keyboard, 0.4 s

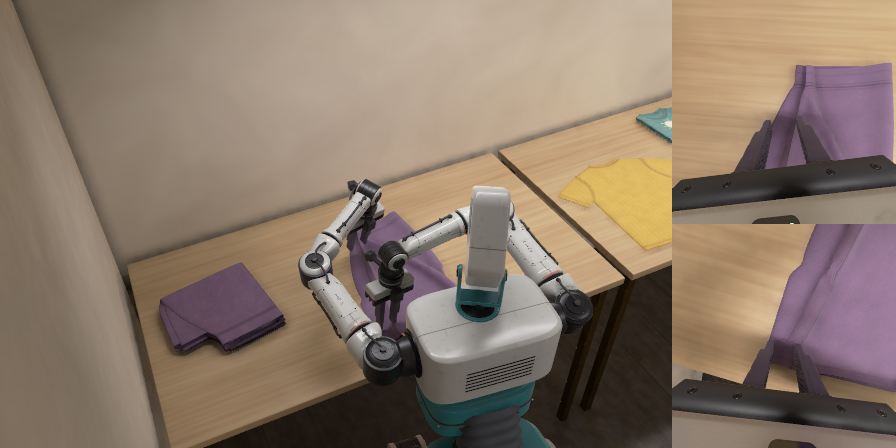R 59 1432 1204, -7 100 0, 86 7 50, 34. L -16 1408 1508, -16 96 22, 82 0 58, 42. Base. Camera 2278, -4 66 75, 100 6 0

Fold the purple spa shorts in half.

R> d16 f6 w13 i1 q1 l2 L> d21 f4 s27 k4 q4 l3
